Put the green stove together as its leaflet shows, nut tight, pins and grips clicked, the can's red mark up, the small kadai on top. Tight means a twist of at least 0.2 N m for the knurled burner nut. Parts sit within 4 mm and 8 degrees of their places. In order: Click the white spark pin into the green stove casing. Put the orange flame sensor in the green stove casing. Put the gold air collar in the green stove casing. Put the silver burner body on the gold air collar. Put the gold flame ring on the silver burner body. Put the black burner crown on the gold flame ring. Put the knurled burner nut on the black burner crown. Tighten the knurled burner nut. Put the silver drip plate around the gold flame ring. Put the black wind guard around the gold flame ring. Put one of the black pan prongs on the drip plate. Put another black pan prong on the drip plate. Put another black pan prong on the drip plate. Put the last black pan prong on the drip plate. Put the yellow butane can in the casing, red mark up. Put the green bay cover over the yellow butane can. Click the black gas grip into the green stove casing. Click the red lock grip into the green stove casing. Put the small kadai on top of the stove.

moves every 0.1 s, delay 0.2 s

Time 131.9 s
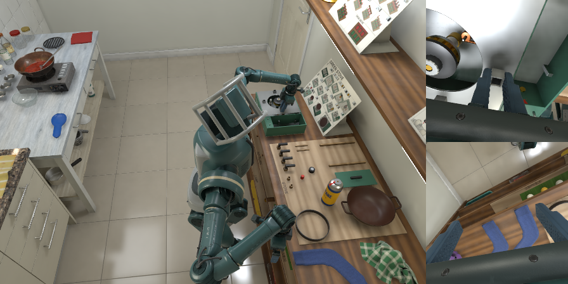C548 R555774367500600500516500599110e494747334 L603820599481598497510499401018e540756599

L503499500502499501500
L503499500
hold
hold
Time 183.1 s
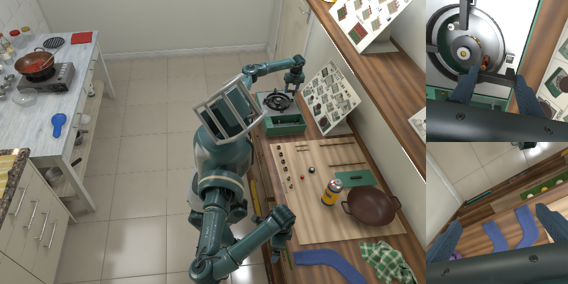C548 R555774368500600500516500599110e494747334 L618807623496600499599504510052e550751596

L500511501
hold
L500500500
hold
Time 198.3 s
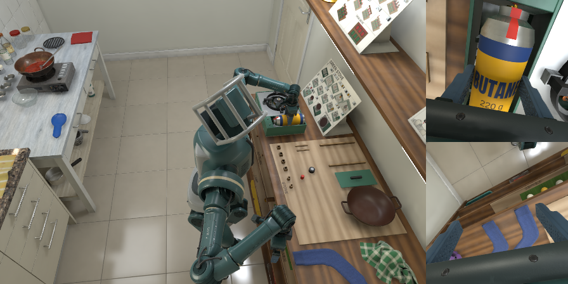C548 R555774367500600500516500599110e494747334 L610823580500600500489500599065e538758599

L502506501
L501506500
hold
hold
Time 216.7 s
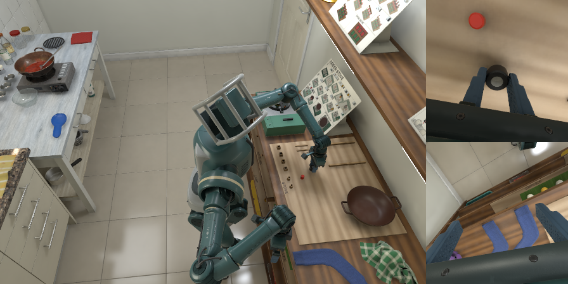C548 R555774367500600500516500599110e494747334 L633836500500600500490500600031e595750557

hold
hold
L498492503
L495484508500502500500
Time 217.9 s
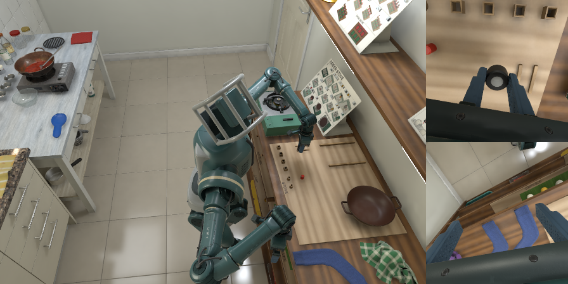C548 R555774367500600500516500599110e494747334 L615821528500600500508500600031e571745585

L469487547500500501500
L468487549500498501500
L468487549501497501500
L468488550501495501500
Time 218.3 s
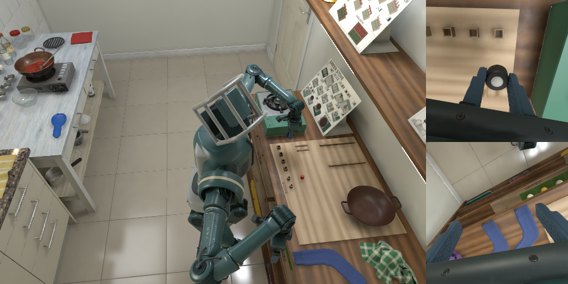C548 R555774367500600500516500599110e494747334 L602815547500600499509501600031e547752598

L468490551501493501500e439532504
L468492552501492500500
L468494550500491500500
L469498547500491501500e453505493
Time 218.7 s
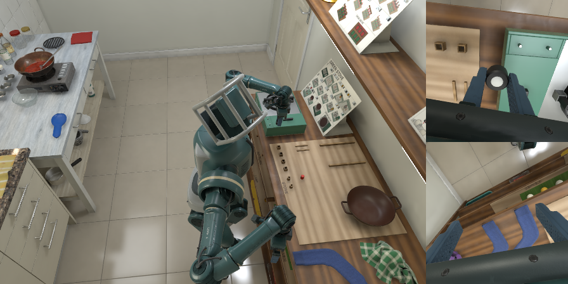C548 R555774367500600500516500599110e494747334 L589811568501600499500501600031e521765600

L478509535501493501500e468493495
L489519521502496501500
L497522509
L500518503
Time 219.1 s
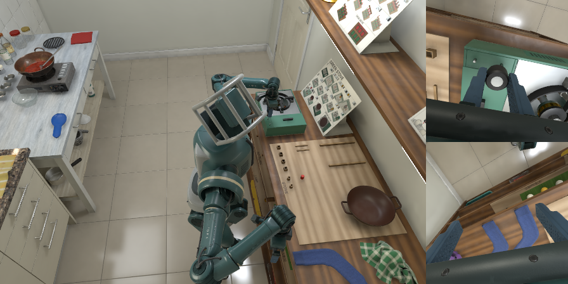C548 R555774367500600500516500599110e494747334 L580814582500600500490500600031e507766598

L500510500
hold
hold
L500500500
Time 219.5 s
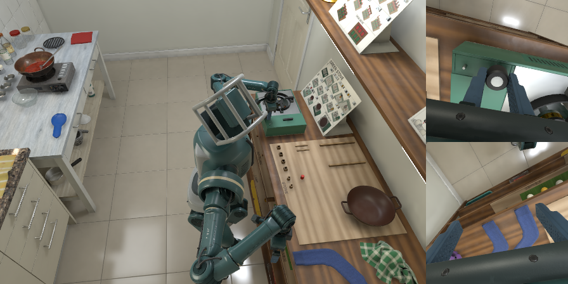C548 R555774367500600500516500599110e494747334 L580819583500600500490500600031e506765598

hold
L502502500499500500500
L503504500499499500500
L503506500
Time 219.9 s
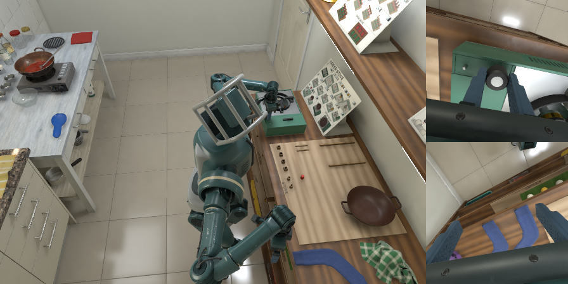C548 R555774367500600500516500599110e494747334 L580819583500600500490500600031e507765598

L501507500
hold
hold
hold
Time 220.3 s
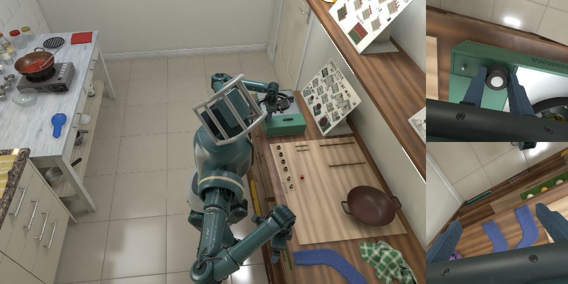C548 R555774367500600500516500599110e494747334 L581821583500600499489501599031e507765598

L500503500
L500506500
L500507500
L500506500
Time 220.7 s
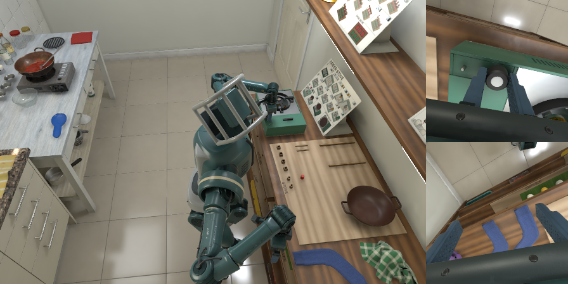C548 R555774367500600500516500599110e494747334 L581823583500600499489501599031e507765598

L501506500
hold
hold
L501503500500500500509e500505499
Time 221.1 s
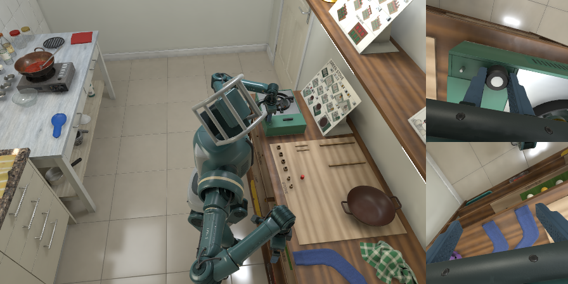C548 R555774367501600500516500599110e494747334 L581823583500600500489500599031e508764598

L501501500e500505499
Le499501500
L501500499
L501498499
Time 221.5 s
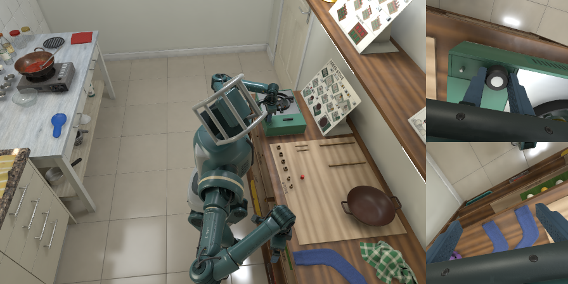C548 R555774367500600500516500599110e494747334 L581823583500600500489500599032e507765598

L501495499
hold
L501495499500500499509
hold
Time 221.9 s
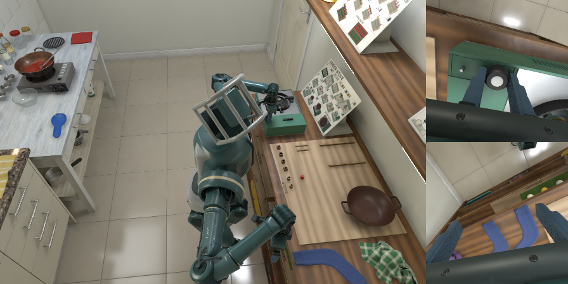C548 R555774368500600500516500599110e494747334 L581822583499600500489500599032e507765598

hold
hold
hold
hold
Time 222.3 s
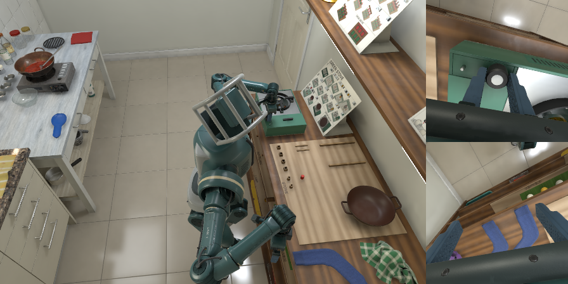C548 R555774368500600500516500599110e494747334 L581822583500600500489500599032e507765598

L500499499
hold
hold
L500499499500500500514
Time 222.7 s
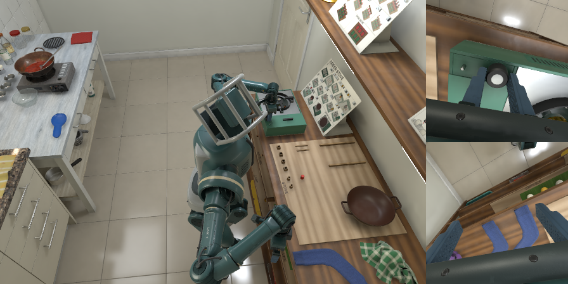C548 R555774368500600500516500599110e494747334 L581822583500600500489500599032e507765598

L500499499500500500512
hold
hold
hold
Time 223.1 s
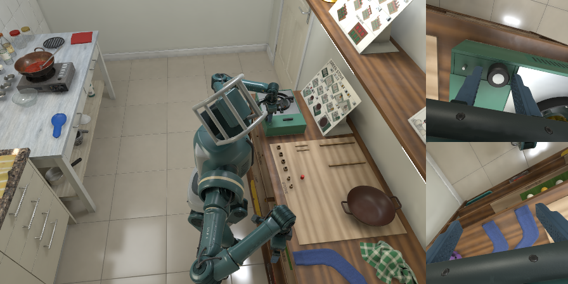C548 R555774367500600500516500599110e494747334 L581821582500600500489500599044e507765598

hold
L500493500500500500494
L500484499
L503476492500502501500
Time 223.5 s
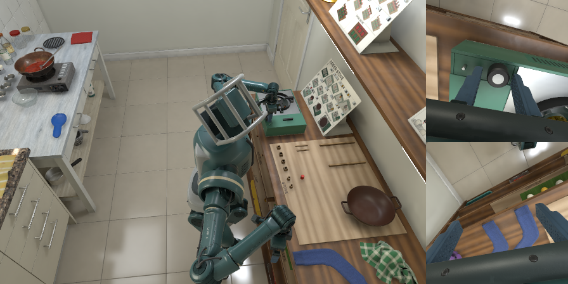C548 R555774367500600500516500599110e494747334 L581820582500600500489500599038e507765598

L507474482499503501500
L513481468500505500500e525497505
L517492457500506500500
L520500451500507500500
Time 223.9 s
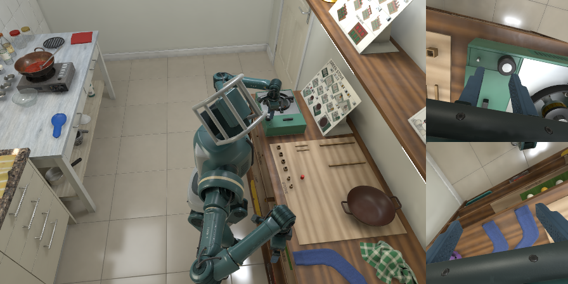C548 R555774367500600500516500599110e494747334 L584811575500600499493501600038e513764599

L521504450500507500500
L521506450500506500500
L520507450499506500500
L521508450499505500500
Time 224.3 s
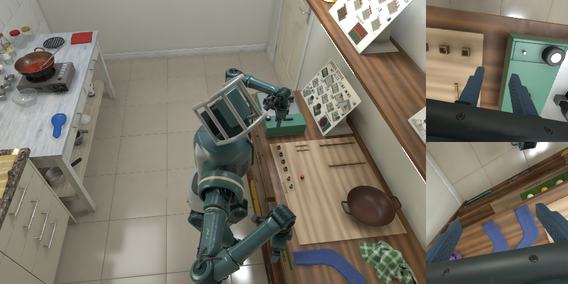C548 R555774367500600500516500599110e494747334 L592812555500600500503500600038e533757600

L521509449499504500500
L521510449e558483479
Re500499500 L520511451e555484474
L521511452e553487469
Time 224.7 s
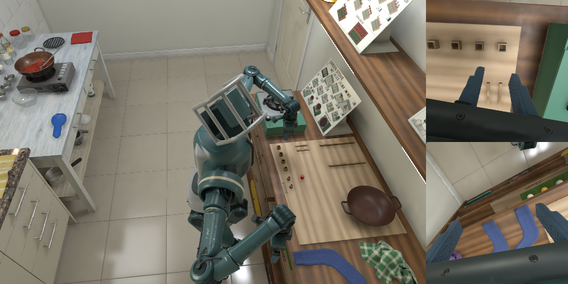C548 R555774367500600500516500599110e494747334 L600816534499600500508500600038e557750594

L520513451500498499500
L519513451500496499500
L519512453499494500500
L520511453499493500500
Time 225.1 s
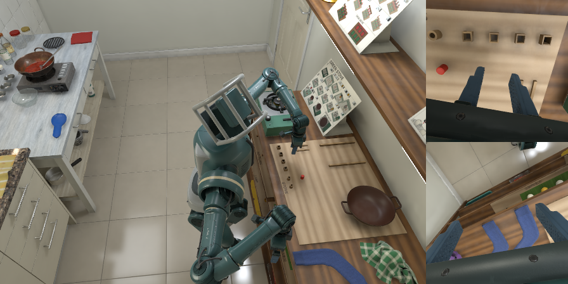C548 R555774367500600500516500599110e494747334 L608821513500600500506500600038e578747579

L520511453499492499500
L517515458500491499500e527505461
L513520466500492500500e521507465
L508521481
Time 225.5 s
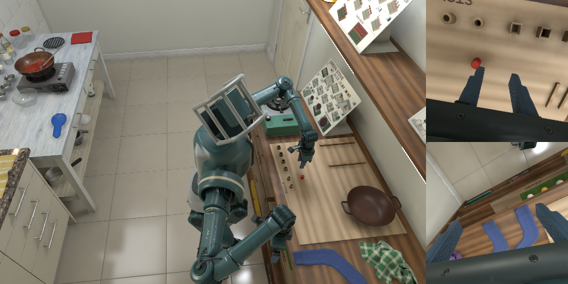C548 R555774367500600500516500599110e494747334 L616826494499600500494500600038e592749562

L503520495
L501511501499499499500
L499505501
L500500500
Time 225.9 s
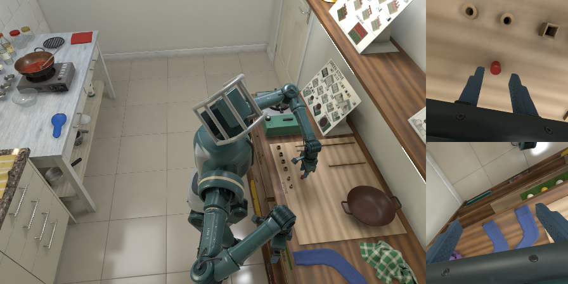C548 R555774367500600500516500599110e494747334 L618834489499600500490500600038e595752556

hold
hold
hold
L501505500
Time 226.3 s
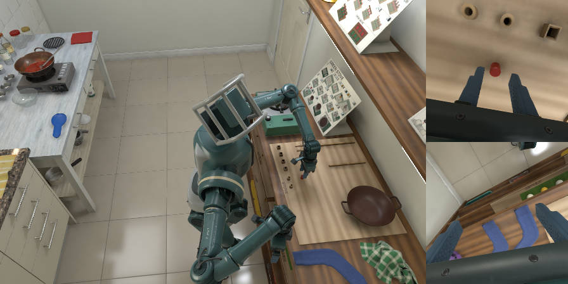C548 R555774367500600500516500599110e494747334 L618834489500600499490501599038e595752556

L501510499
L501513498
L500513499500500500490
L500512499
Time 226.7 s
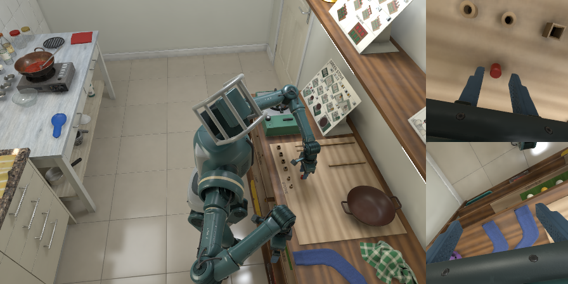C548 R555774367500600500516500599110e494747334 L618837489500600499490501599038e596754555

L501511500
hold
L500502500
hold
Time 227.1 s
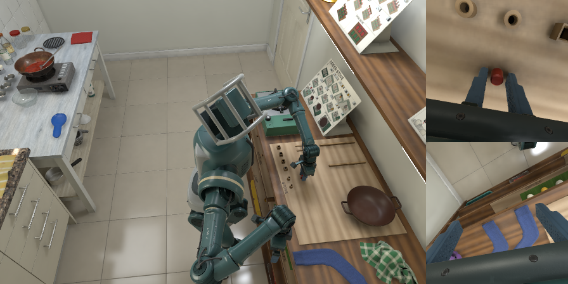C548 R555774367500600500516500599110e494747334 L618842489500600499490501599028e596756554

L500500499500500500482
L500500500
hold
hold
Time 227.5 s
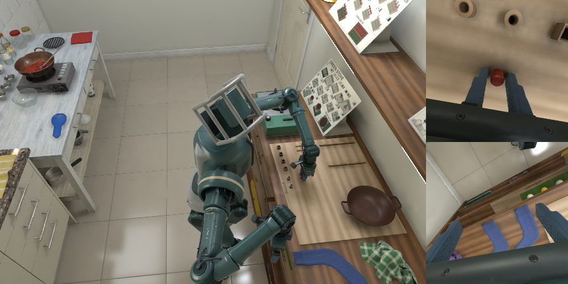C548 R555774367500600500516500599110e494747334 L618842489500600499490501599019e596756554

hold
hold
L500500500500500500491
hold
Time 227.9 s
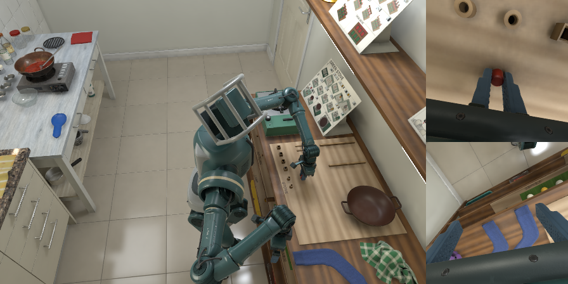C548 R555774367500600500516500599110e494747334 L618842489500600499490501599017e596756554

L500497500
L500490500
L501485499
L501484499
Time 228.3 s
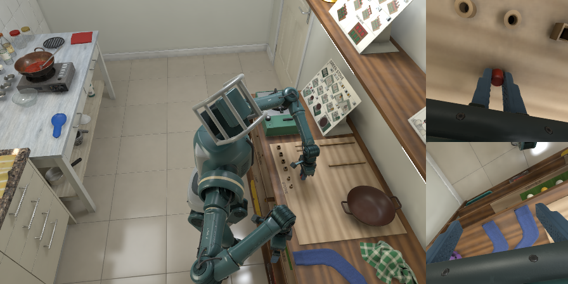C548 R555774367500600500516500599110e494747334 L618840489500600499490501599017e596755554

L501489499
L501494500
hold
hold
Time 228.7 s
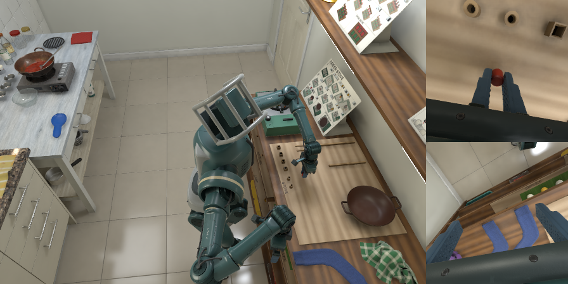C548 R555774367500600500516500599110e494747334 L618835488500600499490501599017e596753555

hold
L499493502
L497485507500501500500
L492482520500505500500
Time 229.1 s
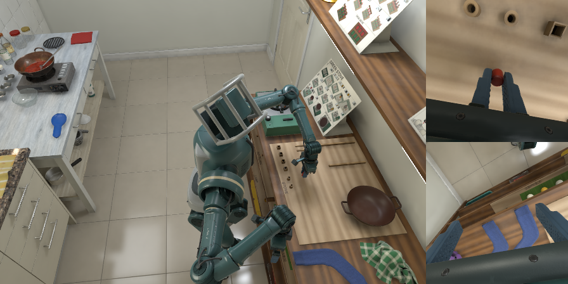C548 R555774367500600500516500599110e494747334 L618834489500600499490500599017e595753555

L485484534500508500500
L480485544500509500500e472489542
L479483547501508500500
L479483547501507501500
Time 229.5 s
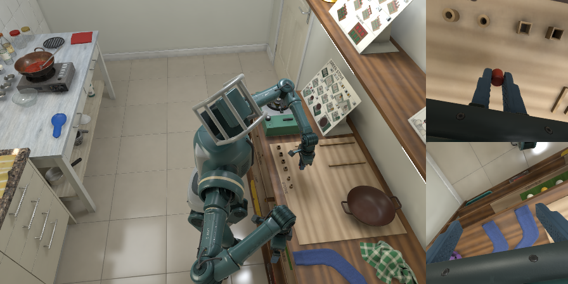C548 R555774367500600500516500599110e494747334 L613827501500600499499501600017e588749568

L478484548501505501500
L477486549500503500500
L477486549500502500500
L478487548501500501500
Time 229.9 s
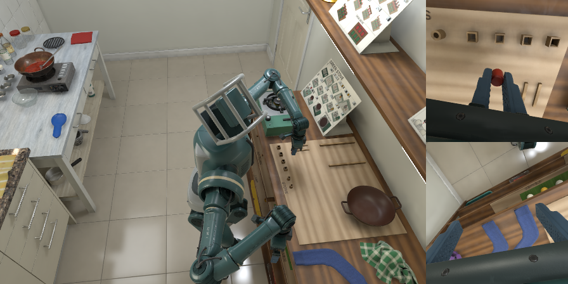C548 R555774367500600500516500599110e494747334 L604820521500600499507501600017e570748586

L478488547501498501500
L478490547501496500500
L478490549500495500500
L479490550500493501500e441521509
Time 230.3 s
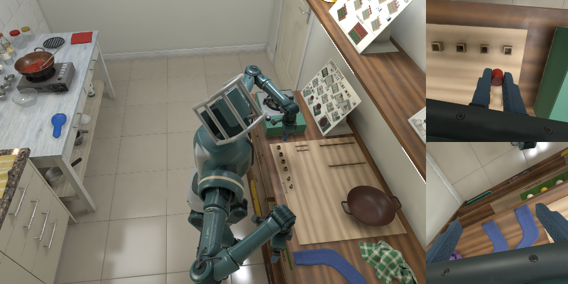C548 R555774367500600500516500599110e494747334 L595815541500600499505501600017e546753598

L479490550501492501500
L479491550501492500500
L479493547501492500500
L485506532501494501500
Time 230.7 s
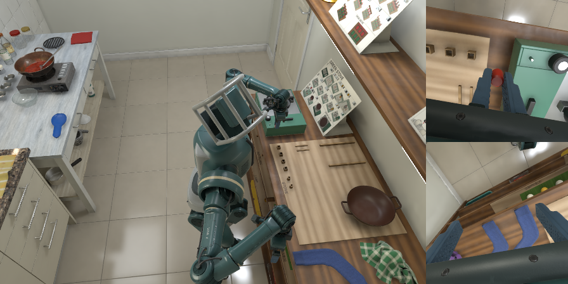C548 R555774367500600500516500599110e494747334 L586811562500600499495501600017e522762600

L493518516501497501500e487506497
L499522506
L500517502
L500510500
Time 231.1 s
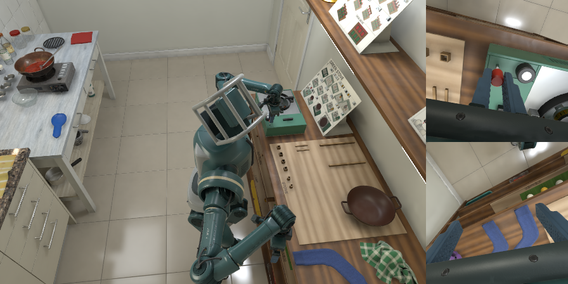C548 R555774367500600500516500599110e494747334 L582816571500600500489500599017e513765599

hold
hold
L500500500
hold
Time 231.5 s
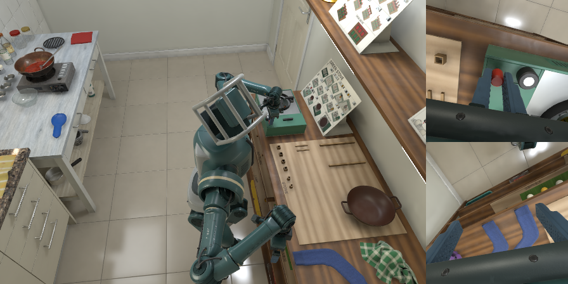C548 R555774367500600500516500599110e494747334 L582819571500600500489500599017e513764599

L500502500
L500505499
L500506499
L500506499
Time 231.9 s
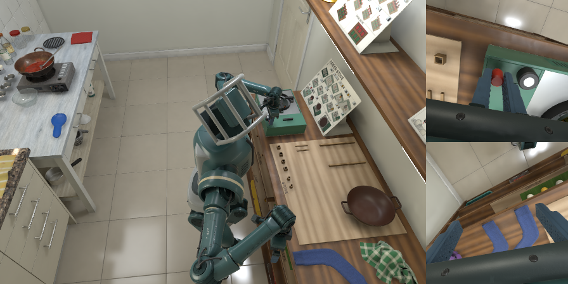C548 R555774367500600500516500599110e494747334 L582820570500600500489500599017e513764599

L500504500
hold
hold
hold
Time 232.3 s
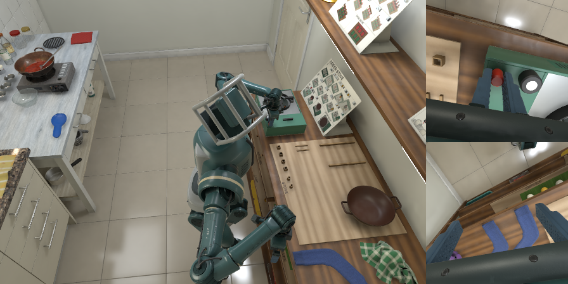C548 R555774367500600500516500599110e494747334 L582821570500600500489500599017e513764599

L501503500
L501506500
L500507501
L500507501
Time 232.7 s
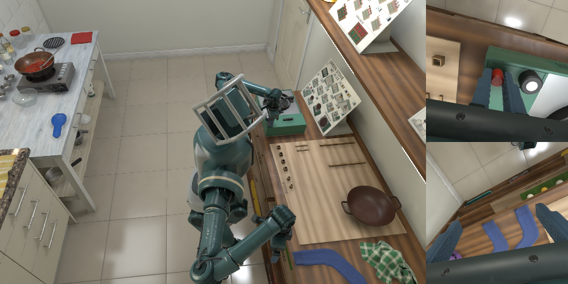C548 R555774367500600500516500599110e494747334 L582822570500600500489500599017e513763599

hold
hold
hold
L500504500500500500509
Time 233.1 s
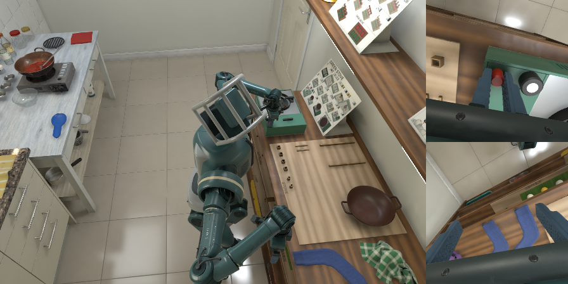C548 R555774367501600500516500599110e494747334 L582823570500600500489500599017e513763599

L500501500
hold
L500499500500500500509
L500497500
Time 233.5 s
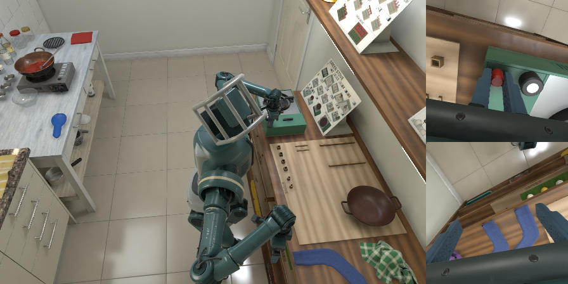C548 R555774367500600500516500599110e494747334 L582823570500600500489500599018e513763599

L501494500
hold
hold
L500498500
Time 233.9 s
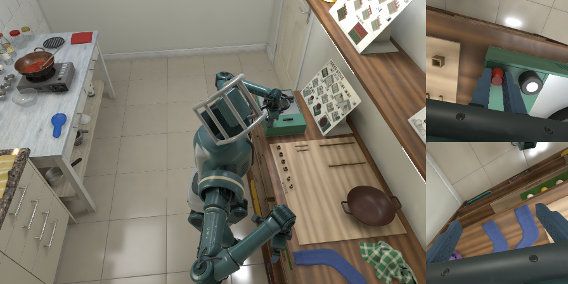C548 R555774367500600500516500599110e494747334 L582822570500600500489500599018e513763599

hold
L500499500500500500515
L500499500500500500512
hold
